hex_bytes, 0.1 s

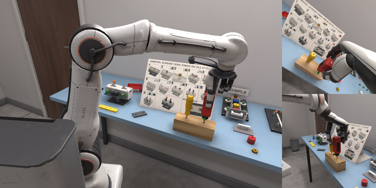R 311 373 682, 0 100 2, 38 -2 92, 63, tips 21 24 176, 34 109 178, 9 108 178, -14 57 94, -31 56 84. Base. Camera 1391, 1 46 89, 100 -2 0

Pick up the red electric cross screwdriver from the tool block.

80480085080080080088F800800800800800800800800800800800800800800800800800800
